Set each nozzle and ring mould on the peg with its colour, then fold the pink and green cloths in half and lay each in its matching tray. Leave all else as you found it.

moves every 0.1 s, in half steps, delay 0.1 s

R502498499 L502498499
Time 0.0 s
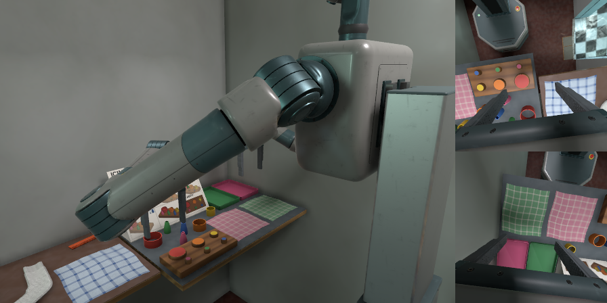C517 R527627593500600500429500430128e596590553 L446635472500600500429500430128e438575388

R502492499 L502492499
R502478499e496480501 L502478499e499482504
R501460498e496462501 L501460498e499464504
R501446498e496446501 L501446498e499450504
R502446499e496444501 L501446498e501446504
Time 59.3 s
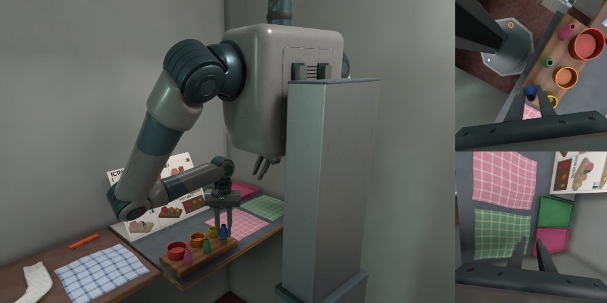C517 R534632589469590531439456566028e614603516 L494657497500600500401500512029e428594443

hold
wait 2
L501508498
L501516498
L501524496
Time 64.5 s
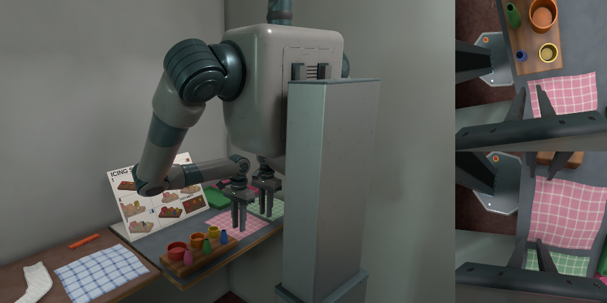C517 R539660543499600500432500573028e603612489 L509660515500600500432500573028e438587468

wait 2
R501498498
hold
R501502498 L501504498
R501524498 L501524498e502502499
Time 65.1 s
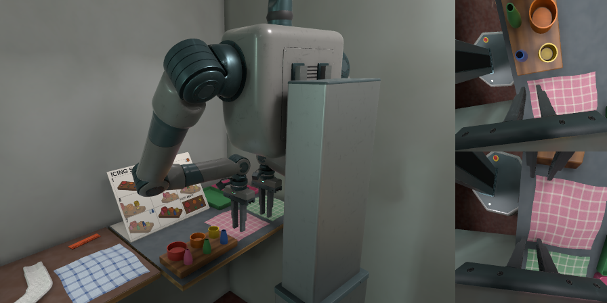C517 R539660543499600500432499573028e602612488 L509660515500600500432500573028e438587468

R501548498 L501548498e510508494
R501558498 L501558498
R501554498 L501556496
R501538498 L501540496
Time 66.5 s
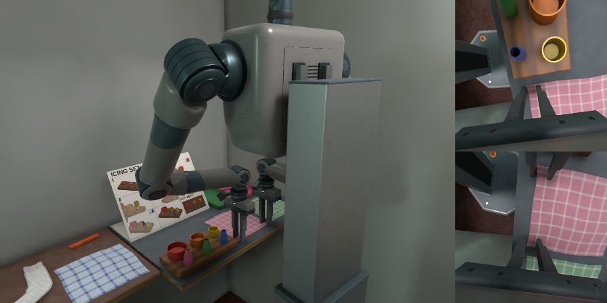C517 R539671544500600500432499573027e602612487 L509671515500600500432500573028e441589467

R486504515 L484504514
hold
hold
R498500501 L496500501
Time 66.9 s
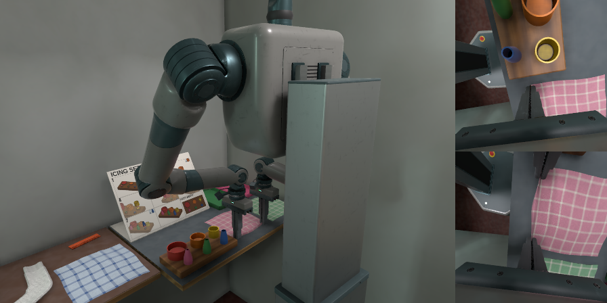C517 R537671546500600500432500573002e600612489 L507671517500600500432500573002e440589467

R497484503501498502500 L495484503503500503500
R494460507505498505500 L492462506507500506500
R488434513511500511500 L486434513511500511500
R478414521518500517500 L478414521518500517500
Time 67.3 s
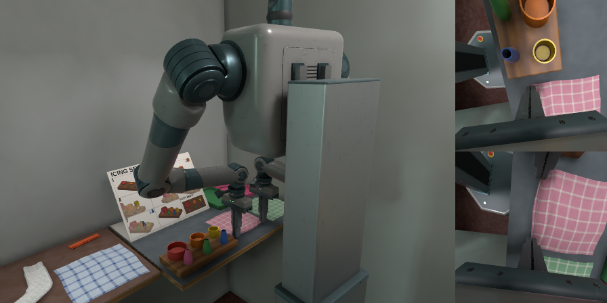C517 R536666547497600503432496573002e601612489 L506667518497600503432496573002e439587468

R463408536523500523500e504498509 L461408537521500522500
R449412552523500523500e492500523 L447412552523500523500
R434430569520500520500e468504543 L434430569520500520500
R425450579515500514500e445506560 L424450581515500514500
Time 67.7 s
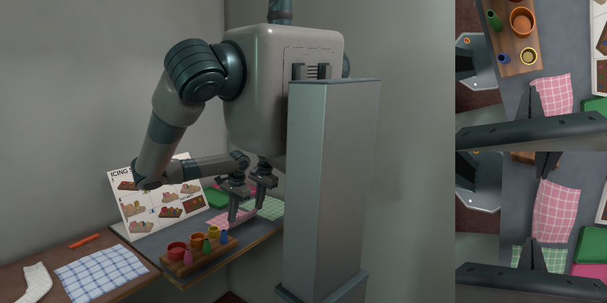C517 R529653554485598514433480571002e600612491 L499653526486598515433480572002e435581473

R419476584507500506500e423506577 L419478584505500505500
R419500584499500498500e408500589 L419502584497500497500
R425526577489500489500e397494597 L425528577489500489500
R434548569482500483500e395486596 L434548569484500483500
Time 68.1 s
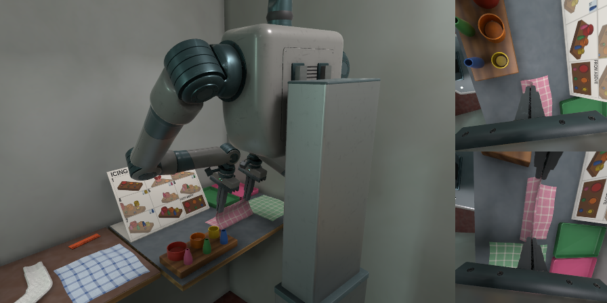C517 R518651567484598516433478571002e591613500 L488651538484598515434478571002e432577476

R446562554480500480500e405482584 L446562554481500478500
R460568539480500480500 L460568541483500479500
R475564524486500484500 L474566526486498482500
R486558513489500487500 L486560513491500487500
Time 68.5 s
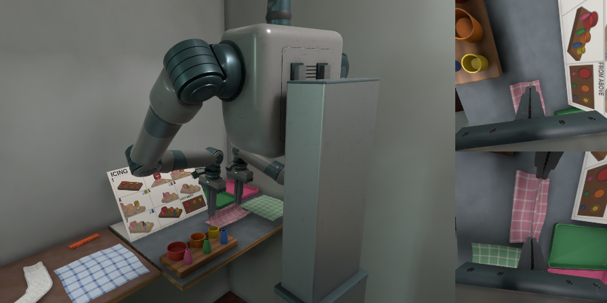C517 R509663576496600503432495573002e573610516 L479663548496600503432495573002e433575478

R493542504 L495544505494500492500
R498528501 L498530499
R498514499 L499516498
R500506500500500500524 L499506498500500500524
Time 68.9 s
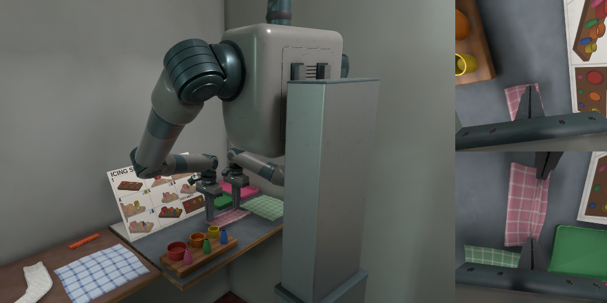C517 R508669577500600500432499573002e570609518 L478669549500600500432500573002e436576479

hold
hold
hold
R501494496500498500500 L501494498
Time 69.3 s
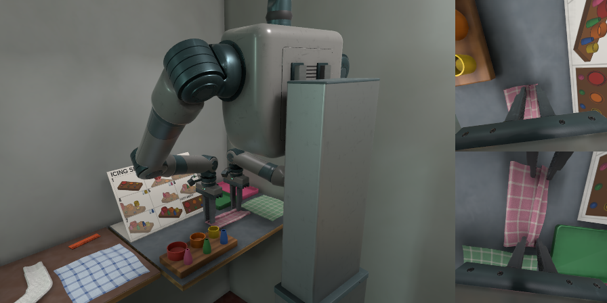C517 R508669577499600500432499573026e570609518 L478669549500600500432500573026e436577479

R499478496500490500500 L499468496
R498460493500480500500 L496438491e468474504
R491450487500470500500 L481412472
R486452475500462500500 L464402449
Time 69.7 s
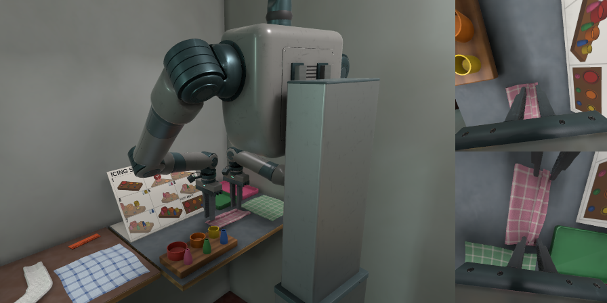C517 R508665577499600500427499568026e570609519 L478663548500600501432499573026e434575479

R481464472500458500500 L445416421498498499500
R479478470500454500500 L430434400
R478488467500452500500 L421452387498498499500
R475494462500452500500 L415460384
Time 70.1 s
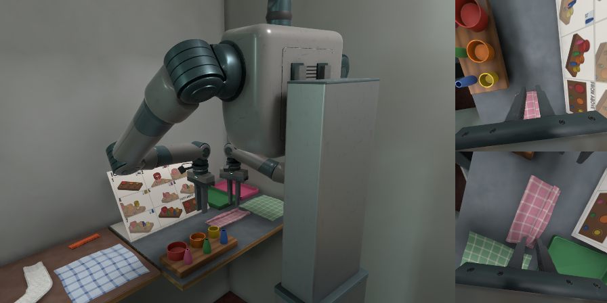C517 R505660573499600500413499549026e572608521 L469651536499600501431499573026e420570471

R470496457500452500500 L416464382498496499500
R470498457500452500500 L418466382
R470498457500452500500e498492516 L424470390e424468397
R470498457500452500500 L434474406e437468411
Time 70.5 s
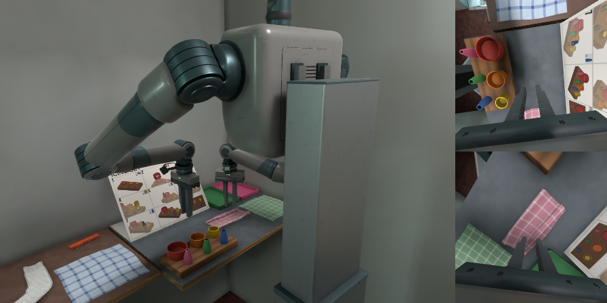C517 R500660567500600501403499524026e572608522 L455645518500600501430499571026e405567454

R470498457500450500500 L454480434
R470498457500450500500 L474488460
R470498457498452499500
R470498457498452499500
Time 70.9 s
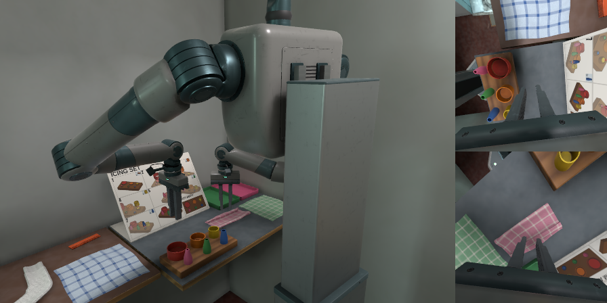C517 R495660559500600501400500494026e572607525 L448642508500600500430500571026e396563441

R470498457500452500500
R470498457500452500500
R471498455499452502500
R471498455499450502500
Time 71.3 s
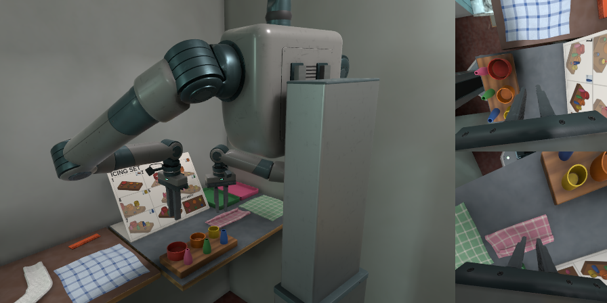C517 R490660553500600501404500470026e570606526 L447642507500600500430500571026e396563441

R470498457499450502500
R470498457500452500500
R472498459500454500500
R475498462498460499500
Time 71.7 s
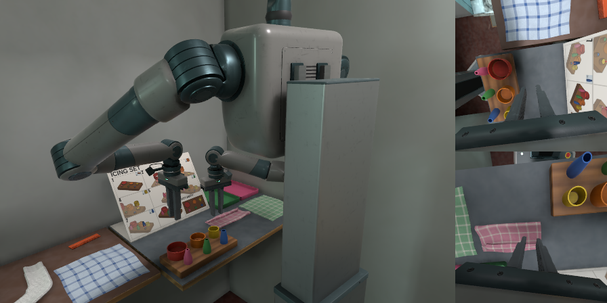C517 R485660545500600501418500443026e567605528 L447642507500600500430500571026e396563441

R483498472498470499500
R488498482500480500500
hold
hold
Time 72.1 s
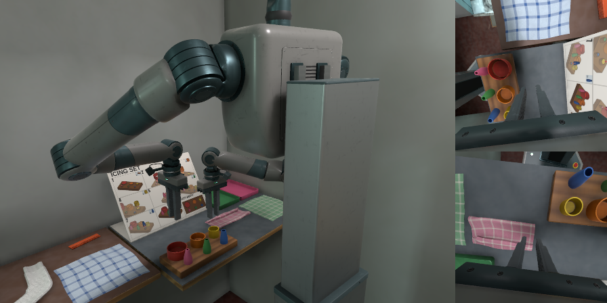C517 R482660542500600501427500432026e565605529 L447642507500600500430500571026e396563441

hold
hold
R502498499
hold
R504498499
R506500500
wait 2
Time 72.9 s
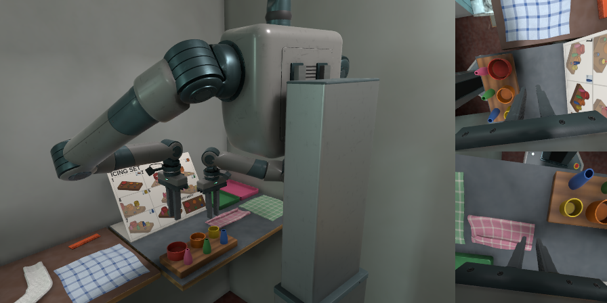C517 R482660542500600501427500432026e566605529 L447642507500600500430500571026e396563441

hold
R499524502
R498550506500498500500
R498564508
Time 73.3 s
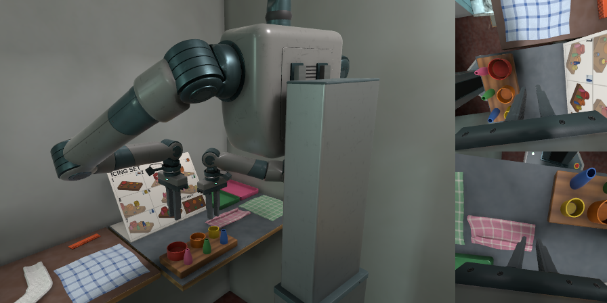C517 R482663542500600500427500432026e566605528 L447642507500600500430500571026e396563441

R500560508
R500542506499498502500
R501526504
R507512506
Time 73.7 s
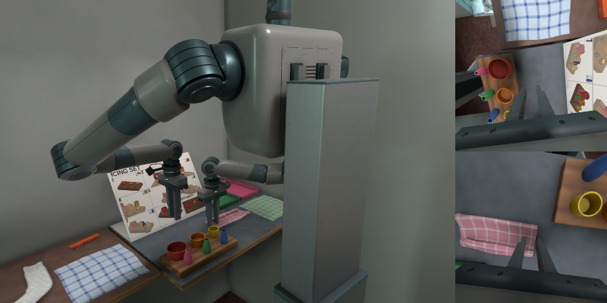C517 R482671543500600500428500431026e566605527 L447642507500600500430500571026e396563441

R512506509
R517506515500500500503
R518506517500500500474
R517506515 L502498501
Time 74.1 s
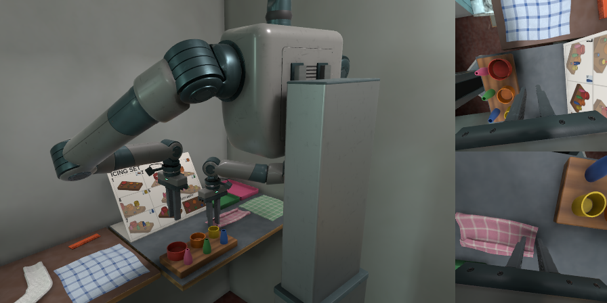C517 R483671545500600500428500430021e567605528 L447642507500600500430500571026e396563441

R511506507500500500500
hold
R508502502
R511476505505500503500
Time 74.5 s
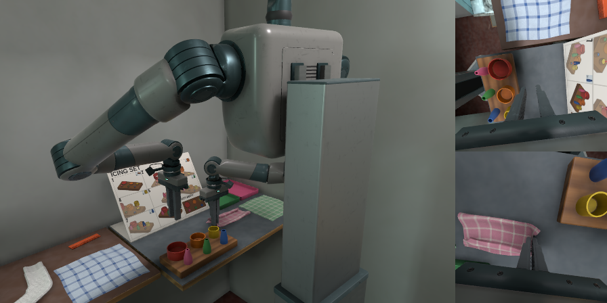C517 R484671546499600500428500430004e568605529 L447642507500600500430500571026e396563441

R518444511509500506500
R522408516513504512500e544492522
R527386522515508514500e547490525
R533386525516518517500
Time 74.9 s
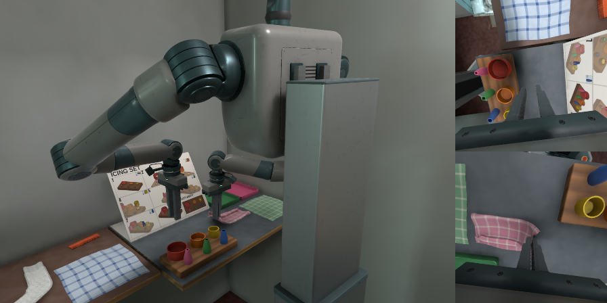C517 R487660548494600507427500432004e574604531 L447642507500600500430500571026e396563441

R535392530518528517500
R540396536518536517500
R543394539520540518500
R548392544520542518500
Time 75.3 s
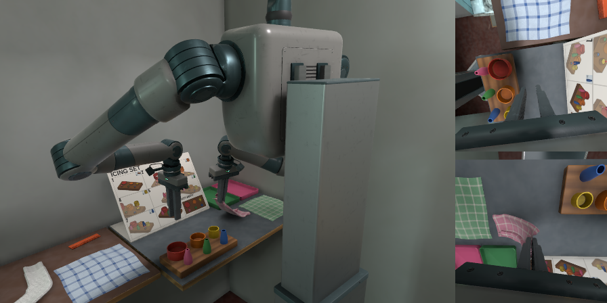C517 R491645553487598516418499443004e580604531 L447642507500600500430500571026e396563441

R551394547520544520500
R560406555518544519500
R566420561513544520500
R569440566507544521500
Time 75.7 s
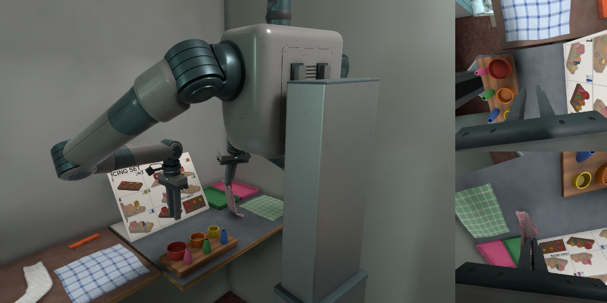C517 R501627562482593531406493466004e588604531 L447642507500600500430500571026e396563441

R570458569500544523500
R573474574494544523500e562494492
R578484579493542525500
R581490584491542525500
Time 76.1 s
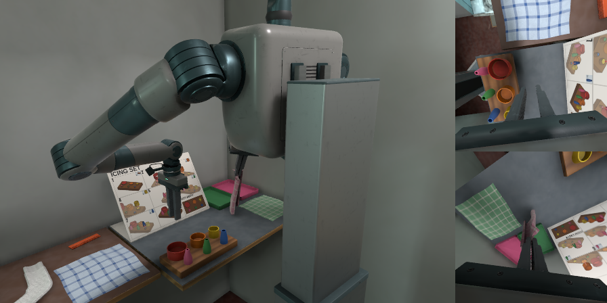C517 R511622572478591534403482486004e595603529 L447642507500600500430500571026e396563441

R585494585491542525500
R584494587491544525500
R584492587493544525500
R584494587493544525500
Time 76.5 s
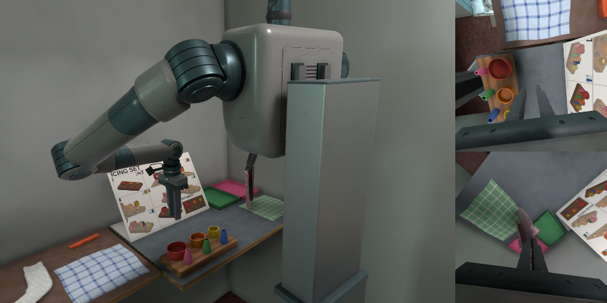C517 R524621586474590534406468511004e605602527 L448642507500600500430500571026e396563441

R583494585493544525500
R571496581493544525500
R553500579491544525500
R518514588488540520500
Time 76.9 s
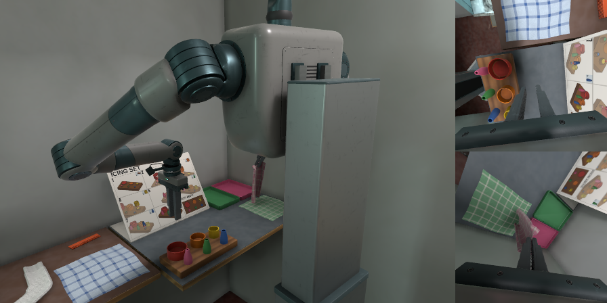C517 R537621602469587538418455537003e611602523 L448642507500600500430500571026e396563441

R484528599488538515500
R449542604487534511500
R427550600486532507500
R418558588488526505500e393492560
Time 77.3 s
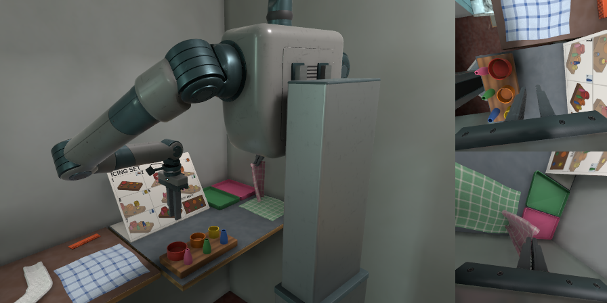C517 R533627618470588536431453556003e598602530 L448642508500600500430500571026e396563441

R417560577491518504500
R426564567493510502500
R430568560496504501500
R433570556496500499500
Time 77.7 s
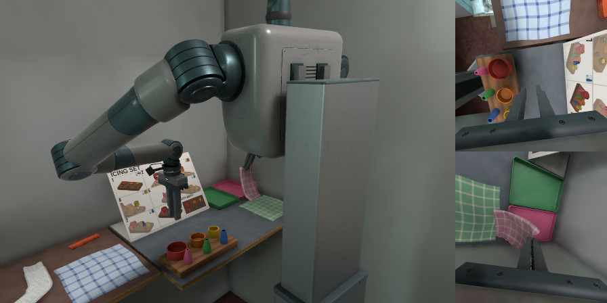C517 R521636629471590534437456563003e586601537 L448642507500600500430500571026e396563441

R433572555
R433572555498498499500
R435572555498500499500
R435572555496500501500
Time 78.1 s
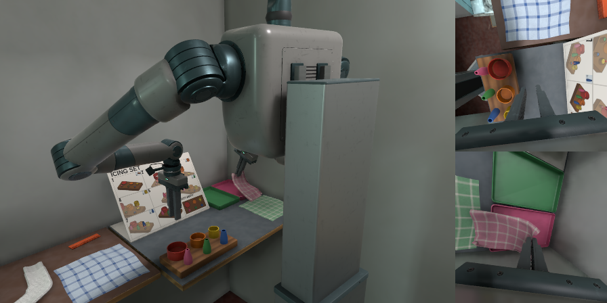C517 R510650640471590531436457564003e572596545 L447642507500600500430500571026e396563441

R436570553
R443564549498498499500
R449556542
R459546537
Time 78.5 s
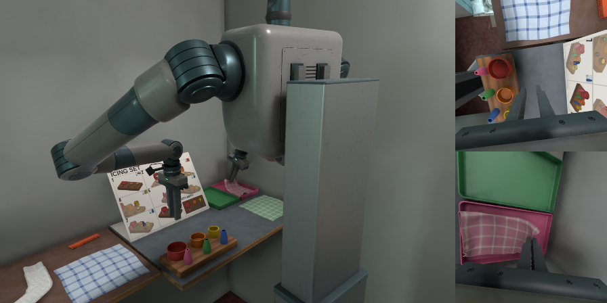C517 R501660648471591529436459565003e562590551 L447642507500600500430500571026e396563441

R464540532
R473528522
R484516512
hold
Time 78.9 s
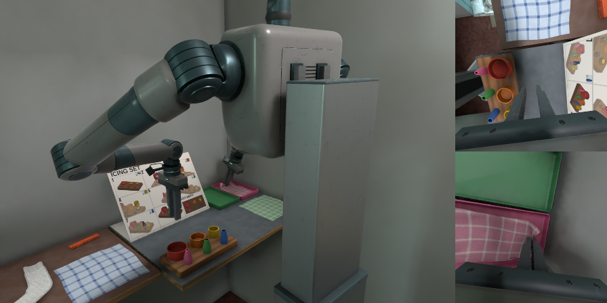C517 R495667653471591529436459565003e552581559 L447642507500600500430500571026e396563441

hold
hold
hold
hold
hold
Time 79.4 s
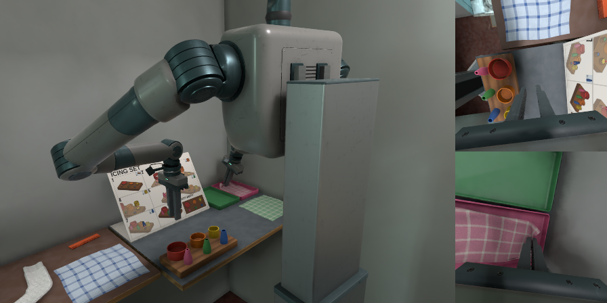C517 R495667654471591529436459565003e550579560 L447642507500600500430500571026e396563441

hold
R499494496
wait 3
R501496496500500500525
hold
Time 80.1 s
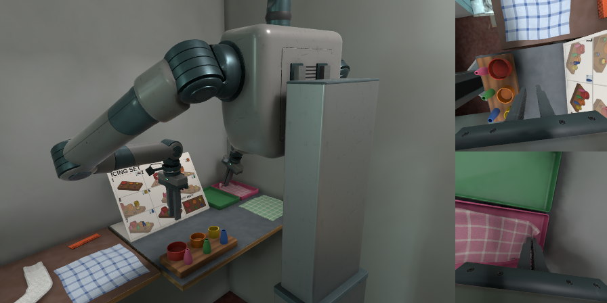C517 R494667653471591529436459565003e550579560 L447642507500600500430500571026e396563441

hold
hold
R503492497
R503466497
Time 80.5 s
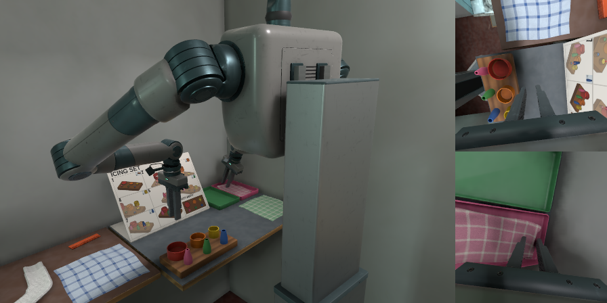C517 R494667653471591529436459565028e550579560 L447642507500600500430500571026e396563441

R505440491498500499540
R517424467497502497540
R531428438493502494540
R548452405490502491521
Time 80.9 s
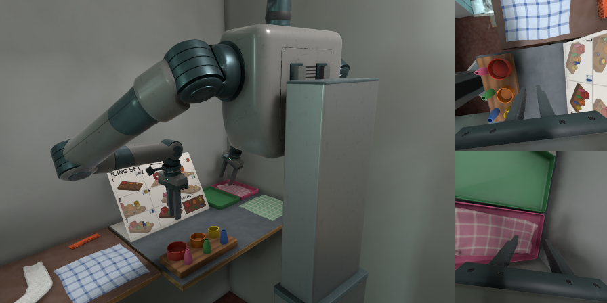C517 R496657650473592528436461566080e555585556 L447642507500600500430500571026e396563441

R559480383487500488500e565564437
R565500368485500488500
R566510363485500486500
R569512361483502485500
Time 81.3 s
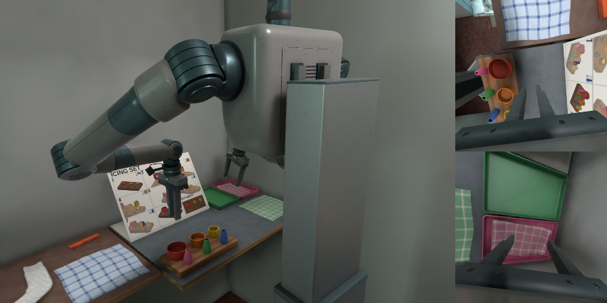C517 R506655631479595522434469568090e566596544 L447642507500600500430500571026e396563441

R569512361483502485500
R569512361483502485500
R569512361483502485500
R569514361483502485500e554532432
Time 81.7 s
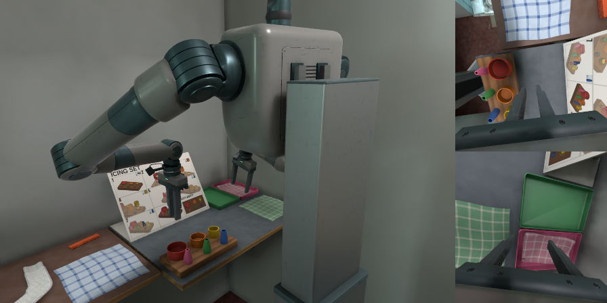C517 R515657612486598515433479571090e573602535 L447642507500600500430500571026e396563441

R569512361483502485500
R568512363483500485500
R568512365483500485500
R560510379485502488500
